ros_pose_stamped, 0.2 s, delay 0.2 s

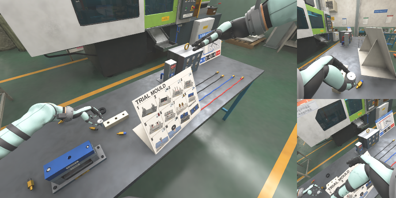R 507 -100 479, -18 86 -48, 92 -3 -40, 81, tips 13 -10 103, 18 89 104, 3 89 105. L 438 283 146, -15 -69 -71, -98 22 0, 12, tips 13 -20 104, 14 -53 105, 5 -38 53. Base. Camera 125 10 611, 72 8 -69, 10 -99 -1
right_pose: {position: {x: 0.5066, y: -0.0999, z: 0.4786}, orientation: {x: -0.683, y: -0.524, z: -0.219, w: 0.459}}
right_gripper: {position: 0.0806}
right_thumb: {thumb_x: 0.0126, thumb_y: -0.0103, thumb_z: 0.1033}
right_index: {index_x: 0.0178, index_y: 0.0890, index_z: 0.1043}
right_middle: {middle_x: 0.0034, middle_y: 0.0895, middle_z: 0.1053}
left_pose: {position: {x: 0.4377, y: 0.2826, z: 0.1455}, orientation: {x: 0.579, y: -0.721, z: 0.238, w: 0.296}}
left_gripper: {position: 0.0123}
left_thumb: {thumb_x: 0.0130, thumb_y: -0.0204, thumb_z: 0.1044}
left_index: {index_x: 0.0135, index_y: -0.0528, index_z: 0.1053}
left_middle: {middle_x: 0.0055, middle_y: -0.0377, middle_z: 0.0528}
base: {forward: 0.0000, left: 0.0000, turn_left: 0.000}

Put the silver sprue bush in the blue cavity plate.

right_pose: {position: {x: 0.5065, y: -0.0998, z: 0.4787}, orientation: {x: -0.684, y: -0.524, z: -0.219, w: 0.458}}
left_pose: {position: {x: 0.3505, y: 0.3196, z: 0.1672}, orientation: {x: 0.570, y: -0.727, z: 0.235, w: 0.303}}
left_gripper: {position: 0.0000}
left_thumb: {thumb_x: 0.0145, thumb_y: -0.0338, thumb_z: 0.1014}
left_index: {index_x: 0.0153, index_y: -0.0398, index_z: 0.1011}
left_middle: {middle_x: 0.0055, middle_y: -0.0377, middle_z: 0.0526}
